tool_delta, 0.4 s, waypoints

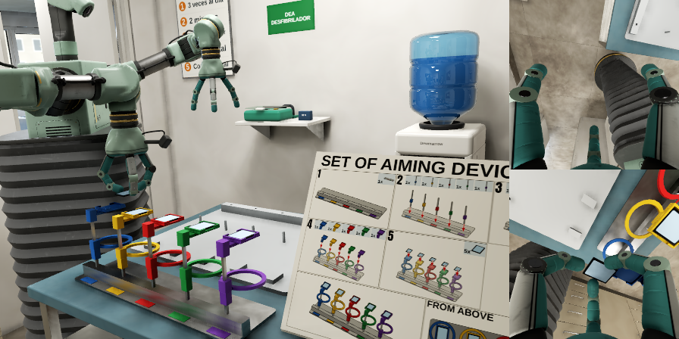R -294 249 975, -2 100 -2, -61 -3 -80, 34, tips 0 -23 131, 22 12 133, -23 12 132. L -135 100 1465, 0 100 0, 6 0 -100, 142, tips 0 82 147, 71 -41 147, -71 -41 147. Base. Camera 407, -1 21 98, 100 6 0

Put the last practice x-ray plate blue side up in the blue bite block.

R510550490498499501486t500499501i496499498m503499499 L500499500500500500500 B500500500
